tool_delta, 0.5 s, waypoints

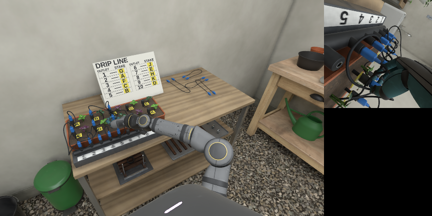R -239 576 629, -46 30 84, -87 3 -49, 7, tips 9 30 104, 21 49 105, 3 50 105. Base. Camera 1544, 0 63 78, 100 0 0

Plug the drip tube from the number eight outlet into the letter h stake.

R496501499500501500493t507528487i496483492m502489494 B500500500
